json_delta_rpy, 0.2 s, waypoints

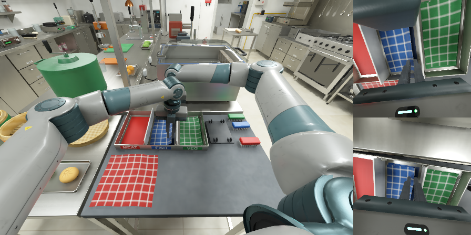R 667 -256 42, 3 6 -100, -44 -90 -7, 11. L 549 -199 42, 3 6 -100, -44 -90 -6, 11. Base. Camera 133 -38 549, 68 -32 -66, -42 -91 0

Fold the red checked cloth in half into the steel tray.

{"right": {"position": {"x": 0.1, "y": -1.0, "z": 23.7}, "rotation": {"roll": -2.7, "pitch": 1.3, "yaw": 0.0}}, "left": {"position": {"x": 0.5, "y": -0.2, "z": 23.9}, "rotation": {"roll": -2.7, "pitch": 1.3, "yaw": 0.0}}, "base": {"forward": -0.1, "left": -0.1, "turn_left": 0.0}}
